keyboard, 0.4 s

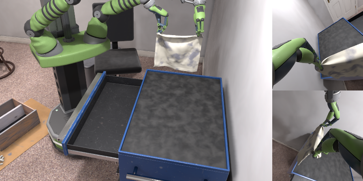R 132 592 1339, 3 100 -1, 98 -4 -22, 0, tips 17 31 146, 15 47 144, 6 37 69. L 339 593 1292, 12 99 -6, -1 7 100, 2, tips 15 -21 147, 16 -37 141, 6 -38 70. Camera 1835, 0 60 80, 100 0 0

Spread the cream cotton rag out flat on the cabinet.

L> r1 x2
